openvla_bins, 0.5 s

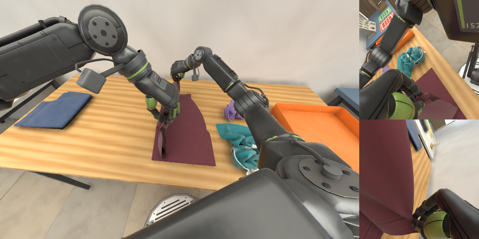R -14 -238 712, -6 24 97, -99 -15 -2, 0, tips 18 44 124, 21 58 127, 4 52 125, -12 47 122, -27 49 109. L -52 0 352, -15 61 78, -98 -17 -5, 0, tips 17 -47 120, 19 -61 126, 3 -57 125, -12 -53 122, -28 -55 110. Base. Head -22 50. Camera 529, 0 -64 -77

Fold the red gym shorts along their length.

116 125 126 128 126 130 0 128 128 128 128 128 128 128 128 128 128 128 128 128 128 128 95 129 129 127 130 126 0 128 128 128 128 128 128 128 128 128 128 128 128 128 128 128 128 128 128 128 128
